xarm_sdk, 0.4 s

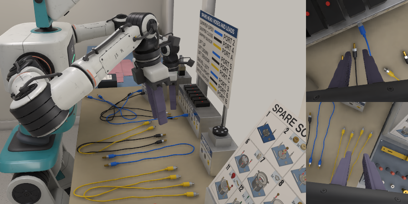R 404 -349 1102, 19 5 -98, 25 -97 0, 27. L 546 86 917, 9 -2 -100, -25 -97 0, 27. Base. Camera 270 -1067 1497, 14 89 -43, 99 -15 1
right.set_servo_cartesian([404.4, -348.6, 1102.3, 179.9, -11.5, 14.4])
right.set_gripper_position(181)
left.set_servo_cartesian([546.4, 86.4, 916.8, 179.9, -5.3, -14.4])
left.set_gripper_position(180)
base.move(0.0, 0.0, 0.0)

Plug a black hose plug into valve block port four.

right.set_servo_cartesian([404.4, -348.6, 1102.3, 179.8, -11.5, 14.4])
left.set_servo_cartesian([535.3, 100.0, 899.3, 179.9, -5.0, -19.7])
